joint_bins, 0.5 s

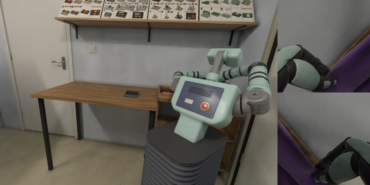R joints 148 22 -106 88 119 -124 169, 611 24 884, 33 -24 -91, 73 -55 41, 4, tips 8 27 106, 16 43 106, 4 45 107. L joints 106 67 -70 76 125 -41 -12, 757 156 882, 28 -30 -91, -62 67 -41, 3, tips 17 -28 106, 17 -45 106, 3 -44 106. Torso joints 57. Base. Camera -705 -363 1158, 61 75 -27, 78 -62 6

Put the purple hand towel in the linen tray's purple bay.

125 125 126 135 119 131 131 0 128 128 128 128 128 128 128 128 128 118 132 132 135 126 139 121 0 128 128 128 128 128 128 128 128 128 128 128 128 128
